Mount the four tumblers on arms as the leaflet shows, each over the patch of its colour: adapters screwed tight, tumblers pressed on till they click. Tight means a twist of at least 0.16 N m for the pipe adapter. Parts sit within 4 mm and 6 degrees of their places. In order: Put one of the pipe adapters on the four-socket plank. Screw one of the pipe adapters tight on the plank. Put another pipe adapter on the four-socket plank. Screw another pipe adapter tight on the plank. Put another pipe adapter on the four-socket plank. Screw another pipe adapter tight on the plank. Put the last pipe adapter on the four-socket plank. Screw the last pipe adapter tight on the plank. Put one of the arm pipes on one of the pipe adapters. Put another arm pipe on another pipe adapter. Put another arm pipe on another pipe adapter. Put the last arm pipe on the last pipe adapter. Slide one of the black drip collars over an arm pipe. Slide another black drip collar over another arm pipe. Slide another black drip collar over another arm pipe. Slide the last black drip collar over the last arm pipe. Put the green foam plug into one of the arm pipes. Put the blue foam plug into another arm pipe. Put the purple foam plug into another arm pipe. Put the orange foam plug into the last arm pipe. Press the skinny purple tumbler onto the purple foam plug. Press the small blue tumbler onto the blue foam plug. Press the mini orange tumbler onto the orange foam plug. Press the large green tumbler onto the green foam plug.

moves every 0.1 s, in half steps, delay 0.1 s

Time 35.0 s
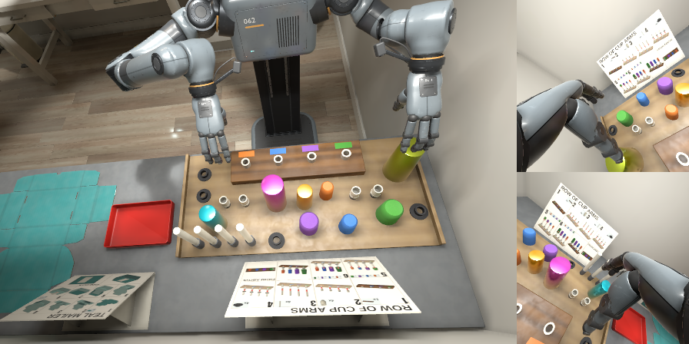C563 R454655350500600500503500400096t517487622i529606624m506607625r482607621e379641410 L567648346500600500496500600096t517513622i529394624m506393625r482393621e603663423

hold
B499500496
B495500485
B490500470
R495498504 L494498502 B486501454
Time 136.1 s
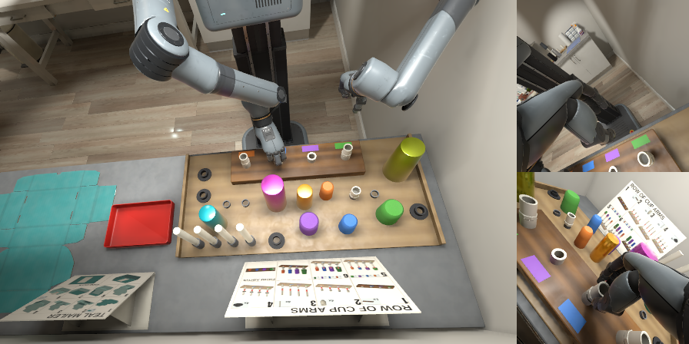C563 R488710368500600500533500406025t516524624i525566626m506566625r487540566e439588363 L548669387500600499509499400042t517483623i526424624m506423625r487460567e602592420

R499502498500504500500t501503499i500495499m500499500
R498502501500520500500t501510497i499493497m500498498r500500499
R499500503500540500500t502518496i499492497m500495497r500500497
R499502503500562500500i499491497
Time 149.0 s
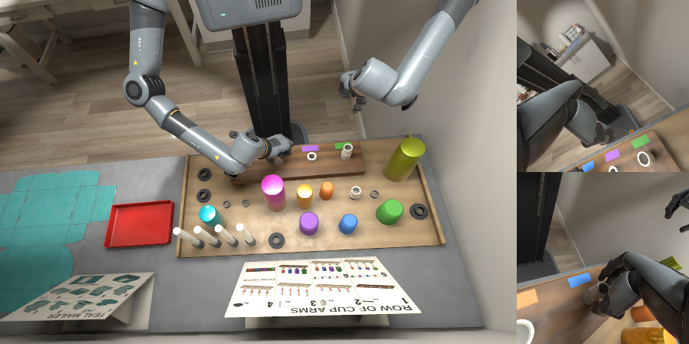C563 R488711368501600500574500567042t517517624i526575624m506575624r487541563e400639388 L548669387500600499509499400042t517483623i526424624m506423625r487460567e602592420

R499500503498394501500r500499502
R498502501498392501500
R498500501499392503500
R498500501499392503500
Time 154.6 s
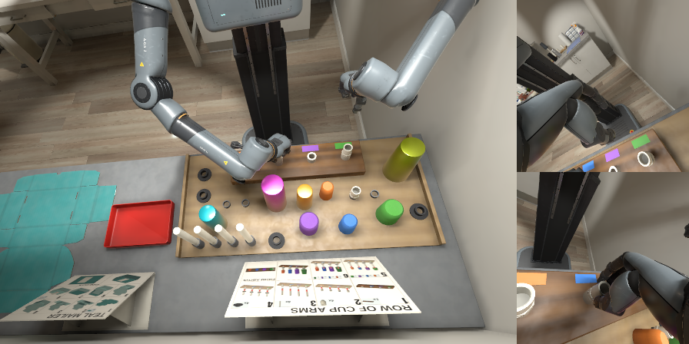C563 R487711368500600500558500581022t515527623i525566625m506565624r486543556e405639385 L548669387500600499509499400042t517483623i526424624m506423625r487460567e602592420

R505496502499524498500
R505496502499524498500
R505496502499524498500
R505496502499524498500t507525492
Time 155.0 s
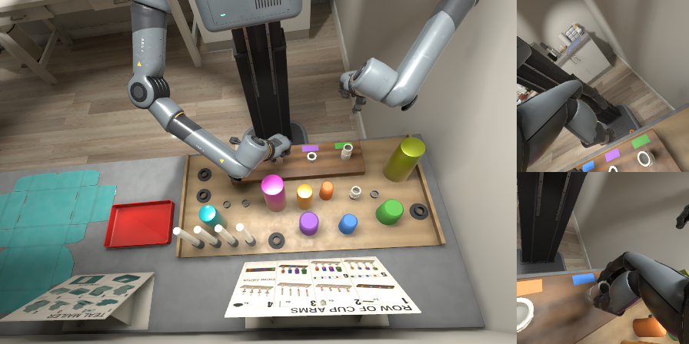C563 R487711368500600500570500571021t516527623i525566624m506564623r486543556e401640388 L548669387500600499509499400042t517483623i526424624m506423625r487460567e602592420

R505496502500518500500
R505496502500512500500
R505498502499510498500
R505496502499510498500
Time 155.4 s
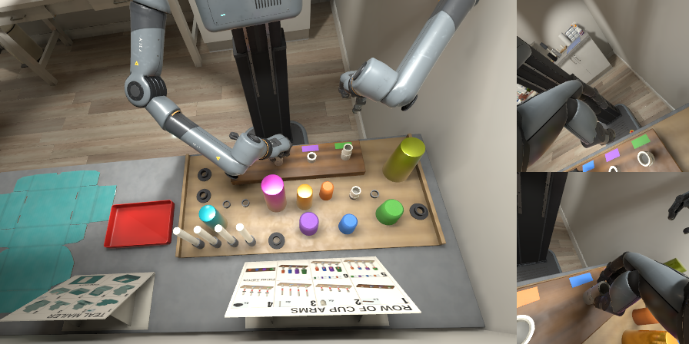C563 R487711368500600500579500561021t515527623i525565624m506564623r486543556e399640390 L548669387500600499509499400042t517483623i526424624m506423625r487460567e602592420

R505496502500508500500
R505498502500508500500
Rt509525492i499489497
hold
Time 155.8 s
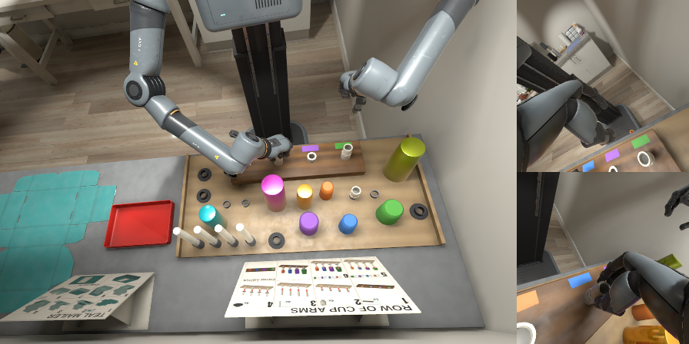C563 R488711368499600500582500557021t515527623i525565624m506564623r486543556e397641391 L548669387500600499509499400042t517483623i526424624m506423625r487460567e602592420

hold
R505496502t505513497i499495499m500496499 L503512486500504500500t500504500i500496500m500496499
R505494502t500501500i500500499m500499500 L503524468500510500500
Rt500499500i500501500m500501500 L504536450500516500500m500497500
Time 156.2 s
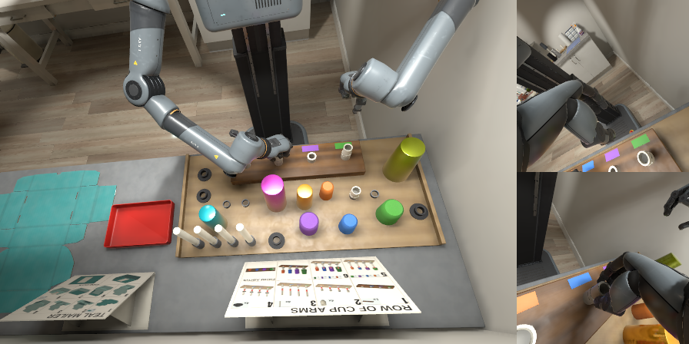C563 R488711368500600500583500556021t514527623i525565624m506564623r486543556e397641391 L548670386500600499508499400044t517483623i526423624m506423625r487460567e601593419

Rt500499500i500502500m500502500 L503546437500520500500
R501498502t501500499i500503500m500503500 L504556424500528500500
R499496503t501499499i500503500m500503500 L504562415499534498500
R499480503t502493499i501509500m500509500r500499504 L505566411499538498500
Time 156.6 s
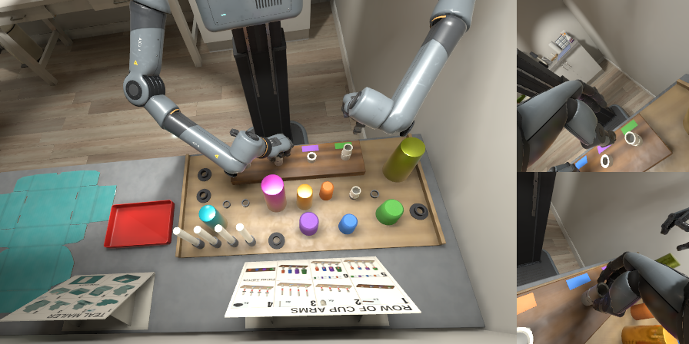C563 R488711368500600500583500556028t514523624i525568624m506566624r486543556e397641391 L549680373499600500493500400050t517486623i527421624m506419625r487460567e595601408

R496458500500502500500t502493500i501507501m500509501r500497506 L505566411497540499500
R477440488498516501500t502495501r500498508 L505566411497540499500
R454434479500532500500t501499500 L506564413497538499500
R430430469500548500500t501501500m500501500r500500504 L503560418497534499500
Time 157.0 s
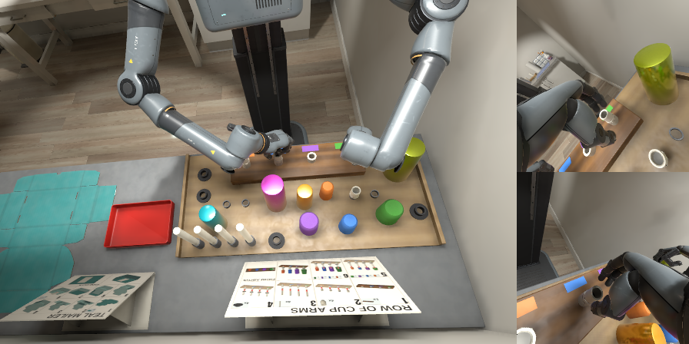C563 R486703367500600499586501552043t516516623i526576625m506575624r487540562e393638390 L550694353499600501465501406050t517486623i527420624m506419625r487460567e581609394

R414428463502560499500 L501552428497528499500
R406428460502568499500 L502542440497522497500
R408430459500570500500r500500501 L503536451496516500500
R415434461500566500500 L504532470496510500500
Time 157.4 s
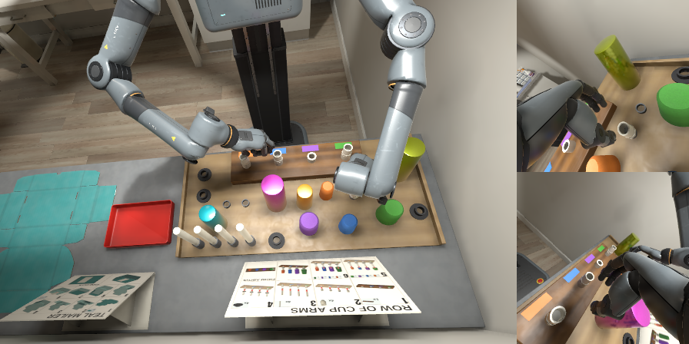C563 R469687359500600500599500512042t517517623i526576625m506576624r487540566e373628399 L551706338500600502446501416050t517486623i527420624m506419625r487460567e566615384

R420438463500560500500 L504528485
R432446469502548499500 L503516497
R445456474502534499500
R459470481501522502500
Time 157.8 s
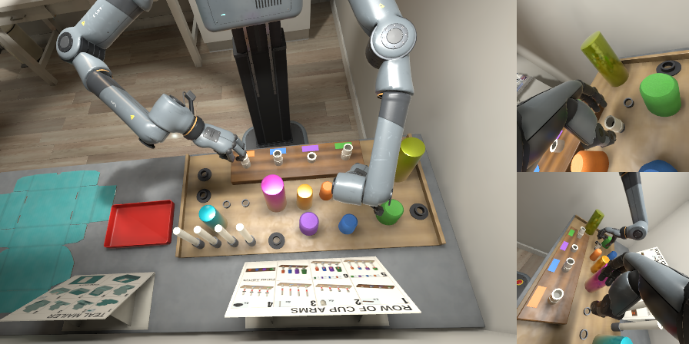C563 R452674351501600499595499468042t517517623i526576625m506576624r487540567e360614409 L551711334500600500443500418050t517486623i527420624m506419625r487460567e559618383

R472478486501514502500
R486488493500508500500
hold
hold
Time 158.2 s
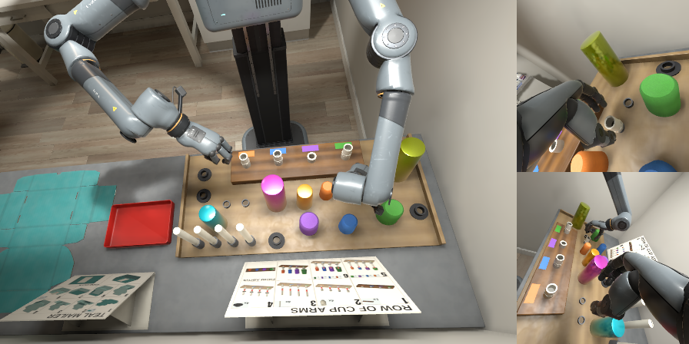C563 R446669348500600500590500457042t517517623i526576625m506576624r487540567e357609411 L551711334500600500443500418050t517486623i527420624m506419625r487460567e559618383

hold
L498514505
L497528508
L497538508502502499500
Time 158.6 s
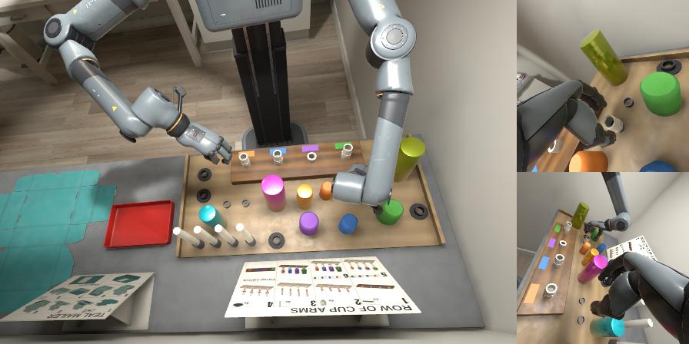C563 R446669348500600500590500457042t517517623i526576625m506576624r487540567e357609412 L551713334500600500443500418050t517486623i527420624m506419625r487460567e559618383

L498538505
L499532503
L500522500
L500512500
